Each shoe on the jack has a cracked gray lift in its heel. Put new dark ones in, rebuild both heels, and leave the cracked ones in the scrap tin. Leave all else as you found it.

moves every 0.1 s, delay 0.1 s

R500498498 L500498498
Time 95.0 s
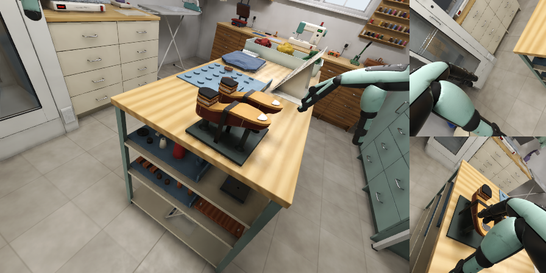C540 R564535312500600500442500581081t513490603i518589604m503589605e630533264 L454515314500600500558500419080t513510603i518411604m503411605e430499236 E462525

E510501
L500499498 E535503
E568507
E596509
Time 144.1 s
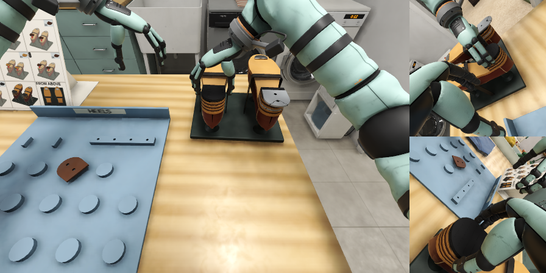C549 R507562342500600500400500507057t513504605i518574605m503574605e573549292 L468547345500600500403500477070t513502605i518419605m503419605e412539287 E500529

Rt500513500i500492500m500496500
Rt501521498i500486499m500492499
hold
Rt501520497i499486499m500493499
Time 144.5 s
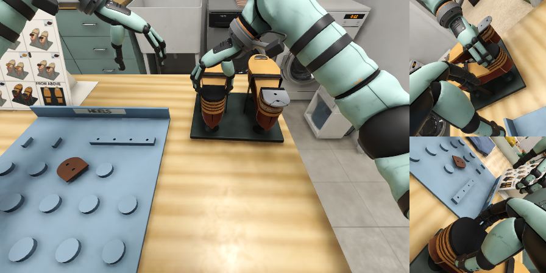C549 R507562342500600500400500507053t513507605i518572605m503573605e573549292 L468547345500600500403500477070t513502605i518419605m504419605e412539287 E500529

hold
R500499499
Rm501493499
R500500499
R500501499
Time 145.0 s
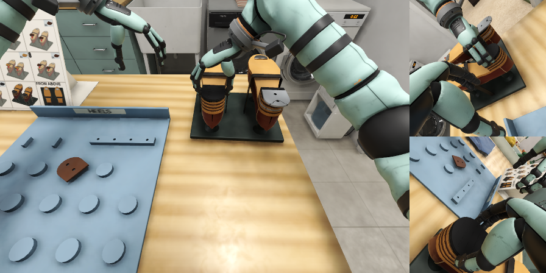C549 R507563342500600500400500507053t513507604i517572605m503572605e573549292 L468547345500600500403500477070t513502605i518419605m504419605e412539287 E500529

R500501499
R500502499
hold
hold
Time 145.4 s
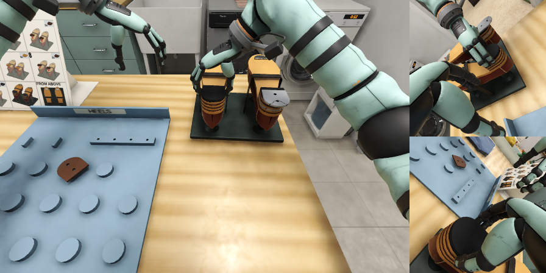C549 R507563342499600500400499507053t513507604i517572605m504572605e573550292 L468547345500600500403500477070t513502605i518419605m503419605e412539288 E500529

R500499499
R500498499
R500497499
R500496498
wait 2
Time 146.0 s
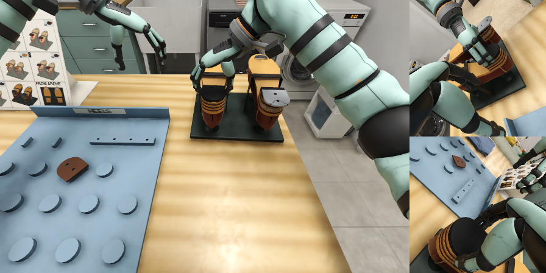C549 R507563342500600500400500507053t513507604i517572605m504572605e573549292 L468547345500600500403500477070t513502605i518419605m503419605e412539287 E500529

hold
Rt500511500i500494500m500497500
Rt501500500i500499500m500499500
Rt500499500i500501500m500501500
Rt500499500i500502500m500502500
Rt500499500i500502500m500503500
Rt500498500i500503500m500503500
Rt500492500i500508500m500508500
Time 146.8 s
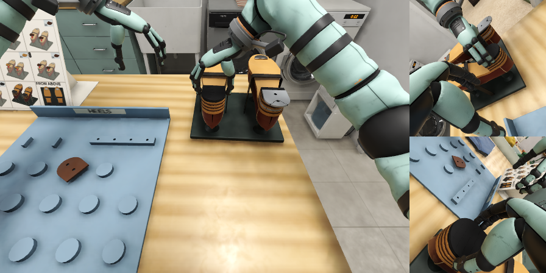C549 R507562342499600500400500507058t513504604i517574605m504574605e573549292 L468547345500600500403500477070t513502605i518419605m503419605e412539287 E500529

Rt500493500i500507500m500506500
Rt499496500
Ri500501500
R501496499
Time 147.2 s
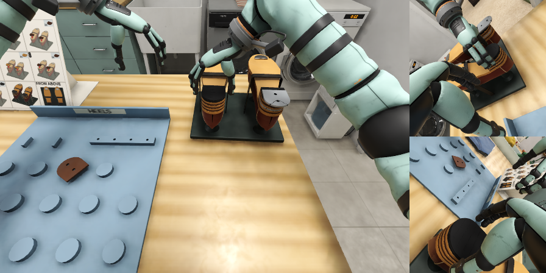C549 R507562342500600500400500507071t513497604i517581605m503580605e573549292 L468547345500600500403500477070t513502605i518419605m503419605e412539287 E500529

R501491499
R502486498
R504483498
R508485497
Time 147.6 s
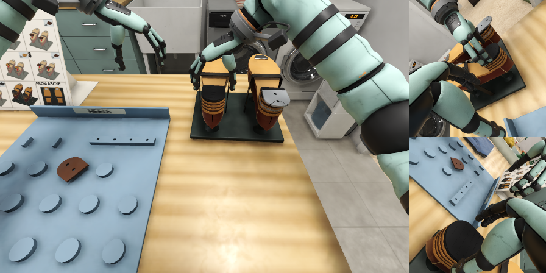C549 R508558342500600500400500507071t513497604i517581605m503581605e573547292 L468547345500600500403500477070t513502605i518419605m503419605e412539287 E500529

R515491495
R525497494
R534499493
R541499491
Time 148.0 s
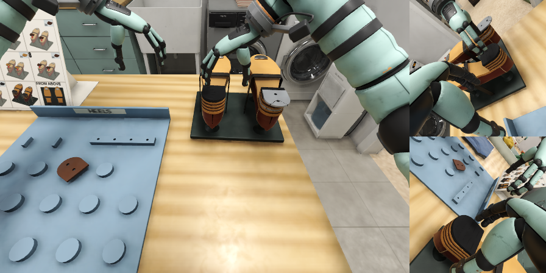C549 R516555340499600500400499507071t513498604i517581605m503581605e578546291 L468547345500600500403500477070t513502605i518419605m504419605e412539287 E500529

R546500490
R544500491e527508489
R538500492500499499500
R529503493
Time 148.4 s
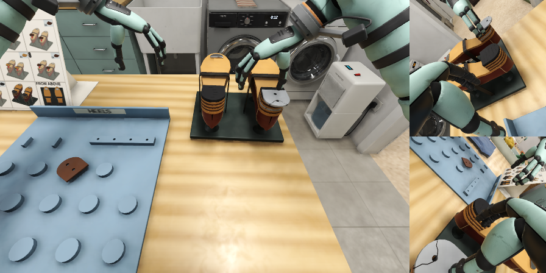C549 R535556336499600501400499507071t513498604i517581605m503581605e592548285 L468547345500600500403500477070t513502605i518419605m503419605e412539287 E500529

R520507495
R512509497
R505509498
R501507498
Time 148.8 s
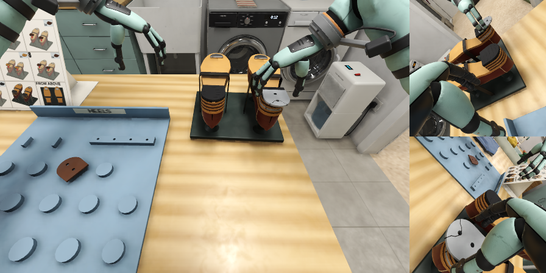C549 R543560335500600501400500507071t513498604i517581605m503581605e599551282 L468547345500600500403500477070t513502605i518419605m504419605e412539287 E500529

hold
hold
hold
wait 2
R499498500
